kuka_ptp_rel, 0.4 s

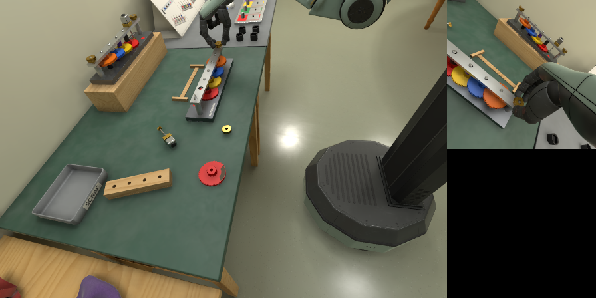R joints 16 22 95 14 -82 -20, 686 -108 919, 0 0 -100, 99 11 0, 18, tips 20 36 148, 31 74 150, 8 74 149, -13 51 68. Torso joints 678. Base. Camera 449 663 1310, 24 -58 -78, -97 -20 -15

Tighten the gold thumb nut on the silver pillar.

PTP_REL {A1 -7.49, A2 -1.70, A3 2.51, A4 -22.98, A5 -0.21, A6 34.29}
GRIP(3.6)
